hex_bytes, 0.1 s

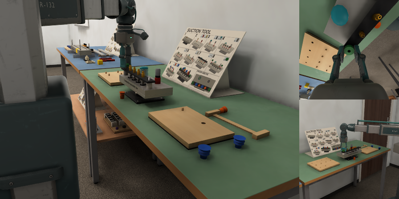R -100 188 1049, 0 100 0, -45 0 -89, 28. Base. Camera 1109, 1 32 95, 100 -2 0

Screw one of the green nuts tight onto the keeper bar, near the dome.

8008008007FE800AADD1B800800800
